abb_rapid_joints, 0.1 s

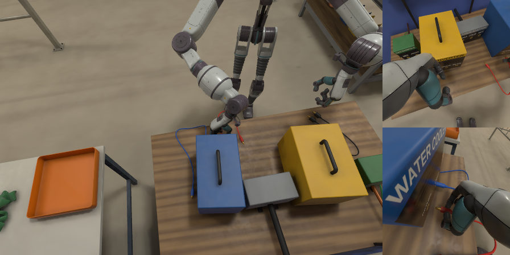R joints 69 31 -77 83 40 -93 145, 768 -171 45, 25 25 -94, 5 -97 -24, 1, tips 24 42 133, 28 71 136, 9 56 79. L joints 47 50 -26 116 64 -100 70, 594 249 287, -28 -44 -85, -85 -30 44, 13, tips 24 -34 133, 26 -82 135, 9 -54 93. Torso joints 559. Base. Camera 1292 -195 1148, -45 -13 -88, -16 98 -6
T_ROB_R: MoveAbsJ [68.6,31.3,-77.0,83.4,39.9,-92.9,145.1], vmax, fine, tool0;
T_ROB_R: g_MoveTo 1.4;
T_ROB_R: Set_thumb [24.4,41.7,132.6];
T_ROB_R: Set_index [28.0,71.0,135.6];
T_ROB_R: Set_middle [8.7,56.0,78.5];
T_ROB_L: MoveAbsJ [47.4,50.1,-26.2,115.9,64.2,-99.8,70.3], vmax, fine, tool0;
T_ROB_L: g_MoveTo 13.1;
T_ROB_L: Set_thumb [23.8,-34.4,133.4];
T_ROB_L: Set_index [25.7,-81.9,134.9];
T_ROB_L: Set_middle [8.7,-53.9,93.1];
Set_torso [558.9];
Set_base [0.0,0.0,0.0];

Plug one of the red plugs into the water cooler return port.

T_ROB_R: MoveAbsJ [68.6,31.2,-77.0,83.1,39.8,-92.8,144.9], vmax, fine, tool0;
T_ROB_R: g_MoveTo 0.0;
T_ROB_R: Set_thumb [29.3,61.8,122.5];
T_ROB_R: Set_index [30.7,52.3,124.7];
T_ROB_L: g_MoveTo 12.8;
T_ROB_L: Set_thumb [23.9,-34.3,133.1];
T_ROB_L: Set_index [25.5,-82.5,135.1];
T_ROB_L: Set_middle [8.7,-54.0,93.2];
Set_base [0.0,0.1,0.0];
